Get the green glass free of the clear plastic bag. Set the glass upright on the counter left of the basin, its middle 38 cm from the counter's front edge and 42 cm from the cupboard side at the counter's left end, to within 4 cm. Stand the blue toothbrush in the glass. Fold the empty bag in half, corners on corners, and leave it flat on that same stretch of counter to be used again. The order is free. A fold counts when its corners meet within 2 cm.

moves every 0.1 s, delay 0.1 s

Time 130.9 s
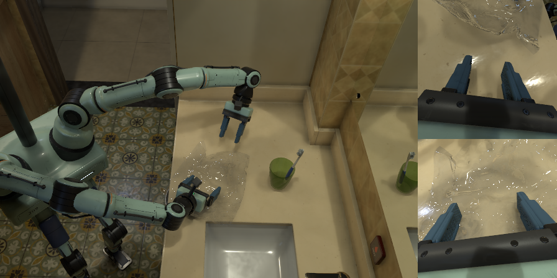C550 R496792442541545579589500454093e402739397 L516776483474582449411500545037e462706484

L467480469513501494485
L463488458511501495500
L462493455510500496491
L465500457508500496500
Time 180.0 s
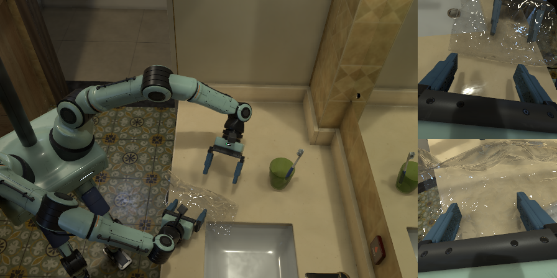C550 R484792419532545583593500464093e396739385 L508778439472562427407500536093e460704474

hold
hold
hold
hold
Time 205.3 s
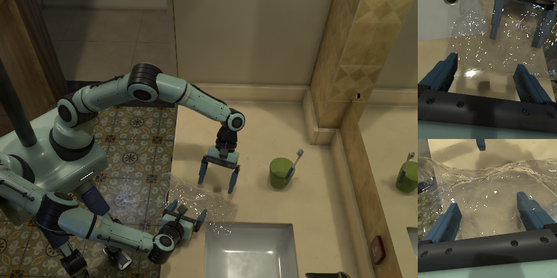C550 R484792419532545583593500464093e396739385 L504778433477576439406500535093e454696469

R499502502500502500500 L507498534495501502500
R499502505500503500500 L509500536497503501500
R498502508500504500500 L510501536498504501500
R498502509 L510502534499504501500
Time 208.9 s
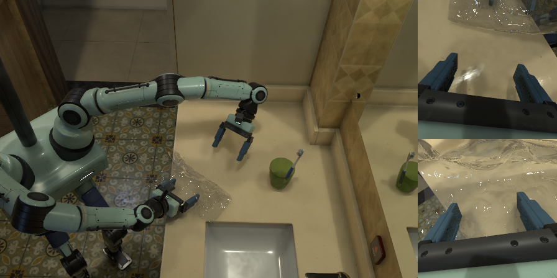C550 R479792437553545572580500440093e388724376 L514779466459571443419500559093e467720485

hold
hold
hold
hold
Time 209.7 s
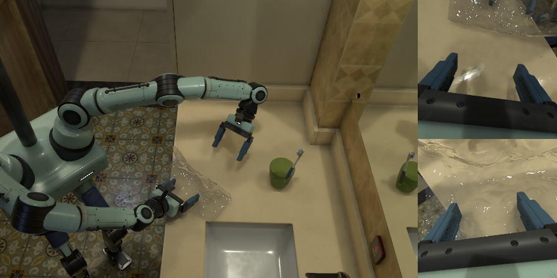C550 R479792437553545572580500440093e388724376 L514779466459571443419500559093e467720485

hold
hold
hold
hold
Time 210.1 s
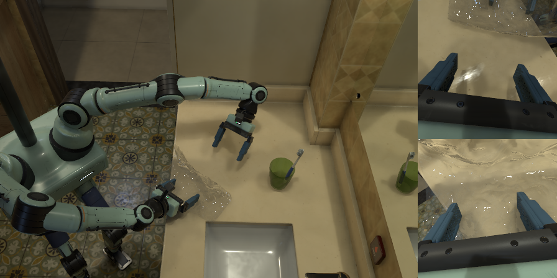C550 R479792437553545572580500440093e388724376 L514779466459571443419500559093e467720485

hold
hold
hold
hold
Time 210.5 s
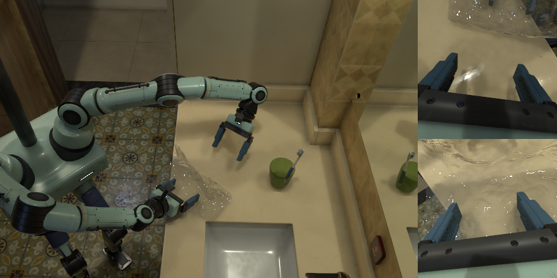C550 R479792437553545572580500440093e388724376 L514779466459571443419500559093e467720485

L499482490505501497485
L498465480510501493469
L497449471513500490500
L495447470514500490487
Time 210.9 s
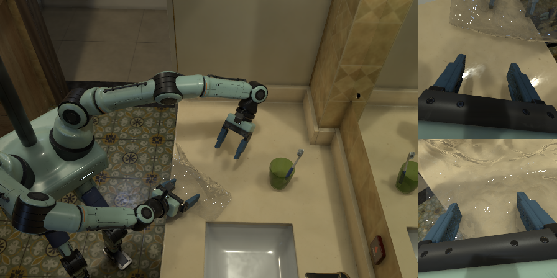C550 R479792437553545572580500440093e388724376 L514771462462577449419500559062e463708479

L493451470513500490500e470453473
L489458468513500490495
L483470465512500491500
L478481462512500492496
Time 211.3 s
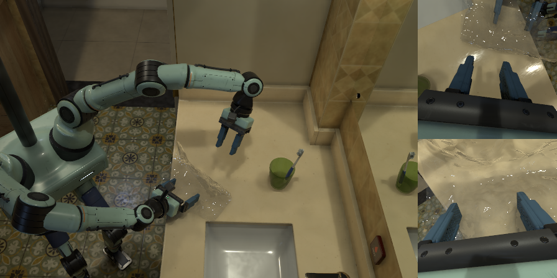C550 R479792437553545572580500440093e388724376 L511755451472588462419500559044e451692469

L474490460511500492500
L472494457511500492496
L471496455511500492500
L473498455511501493497
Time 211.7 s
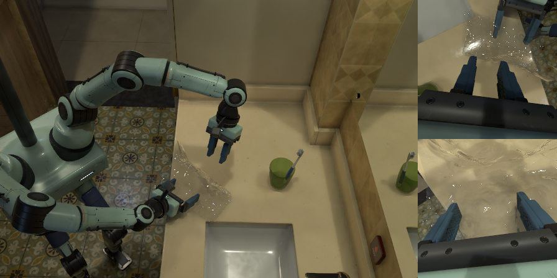C550 R479792437553545572580500440093e388724376 L502751436482595475419500559036e439681464

L476501457510501493500
L479506461508500494500
L481516466506500495500
L483524472505500496500
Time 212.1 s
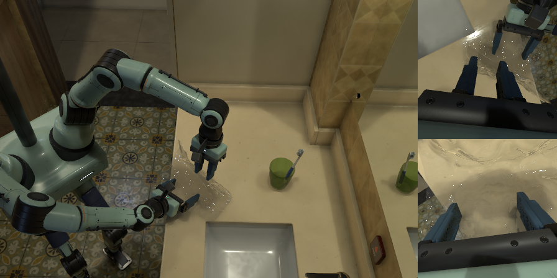C550 R479792437553545572580500440093e388724376 L493751421490599486419500559033e432678457

L485528478504500497500
L487528482503500498500
L492527489502500498500
L497526494
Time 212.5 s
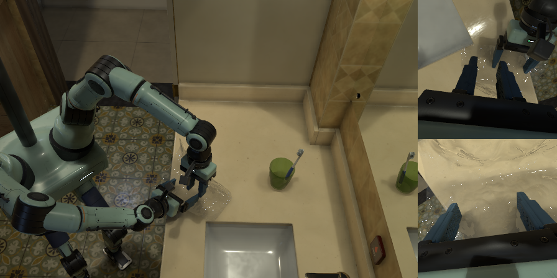C550 R479792437554545572580500440093e388724376 L488761413493599491419500559033e429679452

L502524501
L504519505
L507509509
L510500512
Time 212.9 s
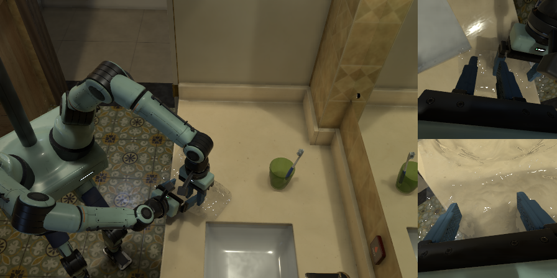C550 R479792437553545572580500440093e388724376 L488769413494600492419500559033e431681450

L512493515
L513492517
L514492517
L514492517
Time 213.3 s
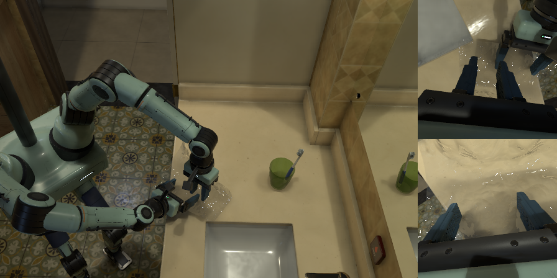C550 R479792437554545572580500440093e388724376 L492767419494600492419500559033e433681453

L513492516
L512493517
L511495517
L512496517
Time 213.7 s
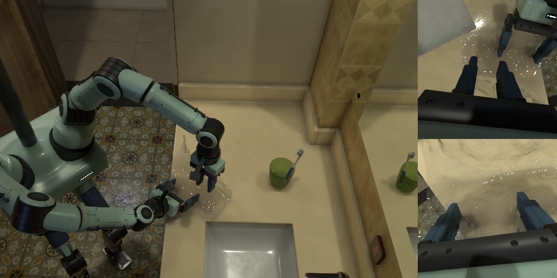C550 R479792437553545572580500440093e388724376 L496765424494599492419500559033e434681455

L513496517
L513497517
L512498518
L512499518500500500505
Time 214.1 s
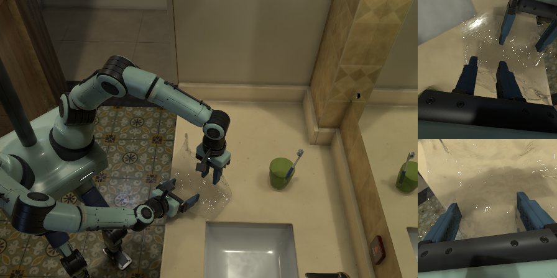C550 R479792437554545572580500440093e388724376 L501763431494599492419500559033e437682458

L512501519501500500500
L511503519501500500504
L511505519
L511506518501500500504
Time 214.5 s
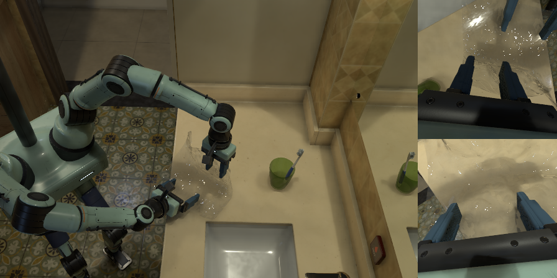C550 R479792437553545572580500440093e388724376 L505763437494600493419500559042e440683459

L511506518501500499500
L511506518501500499506
L509507518
L508509517501500500505e505505500
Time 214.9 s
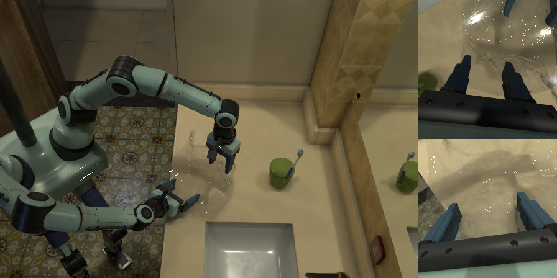C550 R479792437553545572580500440093e388724376 L509765444495600494419500559052e442685461

L506510515e505505499
L506511514501500499506
L505512514
L505513513500500499505
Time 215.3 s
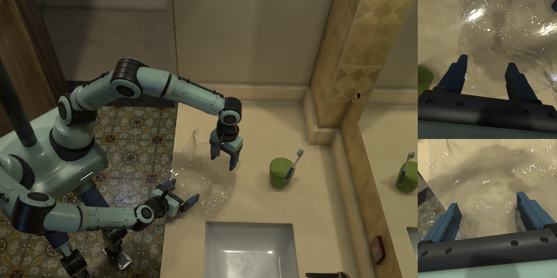C550 R479792437553545572580500440093e388724376 L511769449495600495419499559063e444686461

L504514512501500500500
L504515511501500499503
L503516510
L502516510501500499504
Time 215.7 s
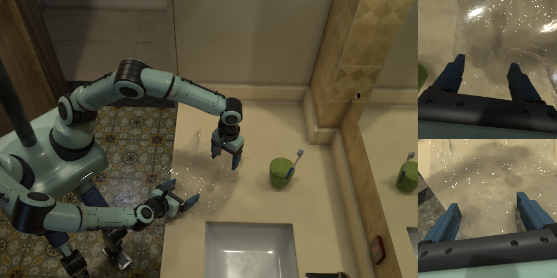C550 R479792437553545572580500440093e388724376 L512773453496600495419500559071e445688461

L502517509
L502517509502500499504
L503517509
L502517507
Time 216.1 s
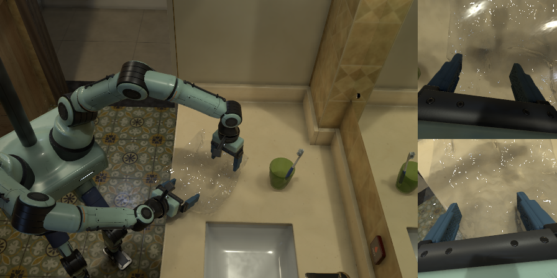C550 R479792437554545572580500440093e388724376 L513779457497600496419500559080e447690461

L502517505501500499500
L502517504
L502517503502500499500
L501517502
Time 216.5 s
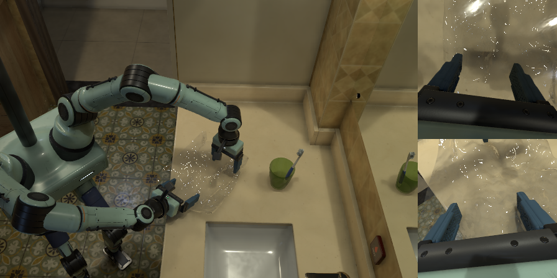C550 R479792437553545572580500440093e388724376 L514786459498600498419500559079e449693460

L501517501501500499500
L501517502501500499500
L501517502501500499497
L500516502501500499490
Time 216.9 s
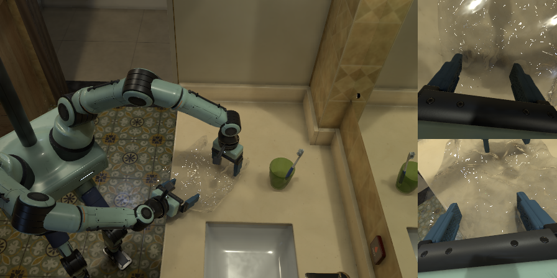C550 R479792437553545572580500440093e388724376 L514792460499600500419500559080e451695459

L500511501
L500505501501500500509
hold
hold
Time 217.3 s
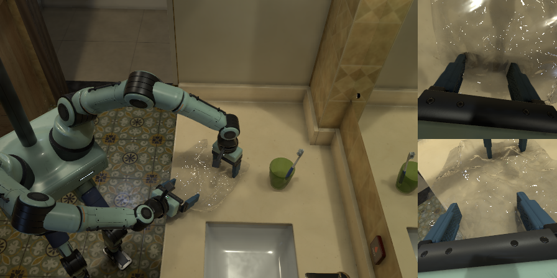C550 R479792437553545572580500440093e388725376 L514795460500600501419500559078e451696459

L501503500500500500500
hold
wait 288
R497493496
R493483492
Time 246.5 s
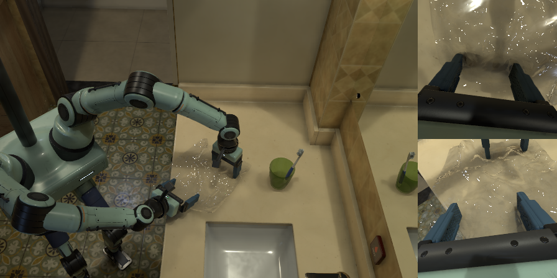C550 R479792437553545572580500440093e388724376 L514795460500600500419500559078e451696459

R485473485501501499500
R476472479502501498500
R468474473504502498500
R464475471505502498500
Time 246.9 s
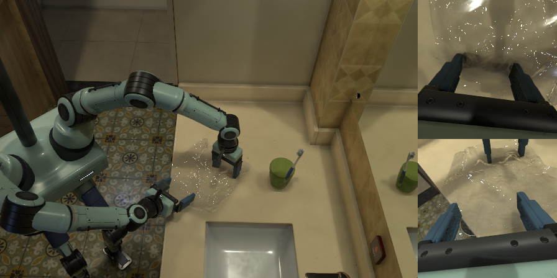C550 R475784432555544571580500439093e382718371 L514795460500600500419500559078e451696459

R465480474507503499500
R469485480509504502497 L500503500500499500500
R476492487513505506507 L499503498500497500500
R482497492515506509500 L497503496500495500500
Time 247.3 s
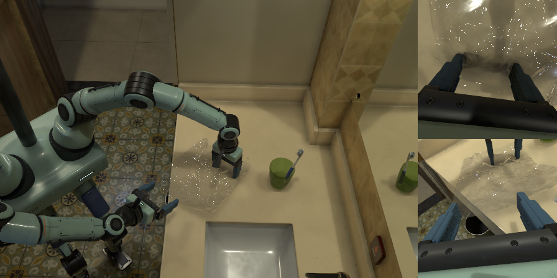C550 R461776422558537572577505436090e366713360 L514795460500600500419500559078e451696459

R486501495516507511500e486509488 L495503494500493500500
R487502497516507512495 L494503493500492500500
R487503497516507512500 L494503492500492500500
R487503497516507512497 L494502492500492500500
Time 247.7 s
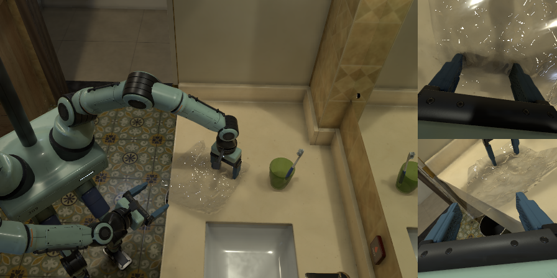C550 R456776420560531574569528433085e362716356 L513795458500600500415500552078e450695457

R486502496517507512500 L494502492500492500500
R485501496517507512500 L495502493500492500500
R484501496516507512500 L494503492500493500500
R484502496516507512495 L494503492500493500500
